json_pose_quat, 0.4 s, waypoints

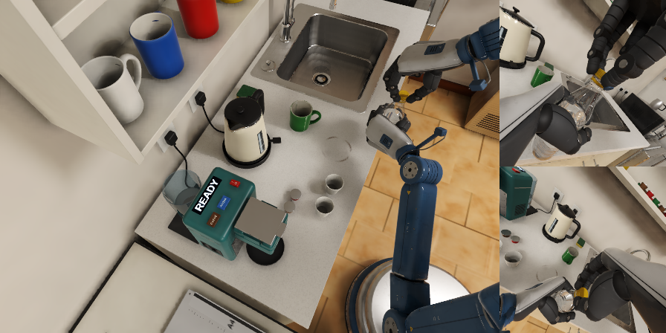R 623 129 267, 3 -5 -100, 74 67 -1, 18, tips 19 43 176, 33 76 177, 9 88 179, -15 61 80, -31 60 72. L 667 86 129, 66 -67 -34, -71 -71 0, 3, tips 21 -47 174, 29 -73 176, 6 -70 174, -17 -68 170, -39 -89 154. Camera 167 699 979, 47 -10 -88, -30 -95 -5
{"right": {"position": [0.623, 0.129, 0.267], "rotation": [0.026, 0.407, 0.913, -0.017], "gripper": 0.018, "thumb": [0.019, 0.043, 0.176], "index": [0.033, 0.076, 0.177], "middle": [0.009, 0.088, 0.179], "ring": [-0.015, 0.061, 0.080], "little": [-0.031, 0.060, 0.072]}, "left": {"position": [0.667, 0.086, 0.129], "rotation": [0.220, 0.756, -0.314, 0.531], "gripper": 0.003, "thumb": [0.021, -0.047, 0.174], "index": [0.029, -0.073, 0.176], "middle": [0.006, -0.070, 0.174], "ring": [-0.017, -0.068, 0.170], "little": [-0.039, -0.089, 0.154]}}

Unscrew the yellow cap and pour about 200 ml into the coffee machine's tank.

{"right": {"position": [0.621, 0.128, 0.268], "rotation": [0.019, 0.216, 0.976, -0.009], "gripper": 0.002, "thumb": [0.022, 0.072, 0.166], "index": [0.031, 0.066, 0.172], "middle": [0.007, 0.067, 0.169], "ring": [-0.015, 0.061, 0.079], "little": [-0.030, 0.059, 0.073]}, "left": {"position": [0.666, 0.085, 0.130], "rotation": [0.215, 0.757, -0.316, 0.530], "gripper": 0.000, "thumb": [0.023, -0.065, 0.170], "index": [0.029, -0.064, 0.173], "ring": [-0.017, -0.066, 0.169], "little": [-0.038, -0.086, 0.154]}}
